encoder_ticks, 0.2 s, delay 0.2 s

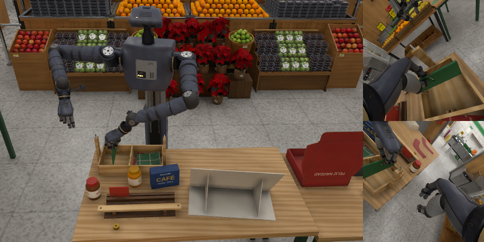R joints 57 92 -69 125 76 -42 13, 433 -349 244, 0 0 -100, 91 42 0, 22, tips 15 28 124, 23 65 126, 6 66 125, -10 40 66, -22 39 60. L joints 80 14 -108 92 73 -29 10, 464 -117 140, 0 -7 -100, -25 97 -7, 0, tips 15 -38 123, 24 -51 125, 7 -52 124, -10 -43 56, -22 -42 51. Torso joints 848. Base. Camera 1760 414 1231, -82 -10 -56, -14 99 2
2694,3097,1258,3466,2912,1565,2192,22,15,28,124,23,65,126,6,66,125,-10,40,66,-22,39,60,2955,2208,821,3092,2874,1714,2163,0,15,-38,123,24,-51,125,7,-52,124,-10,-43,56,-22,-42,51,848,0,0,2048

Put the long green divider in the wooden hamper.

2693,3097,1257,3465,2910,1567,2192,22,15,28,124,23,66,125,6,66,125,-10,40,66,-21,39,60,2947,2204,817,3085,2860,1719,2175,0,22,-77,101,17,-29,113,4,-34,113,-10,-42,56,-22,-42,51,850,0,0,2048
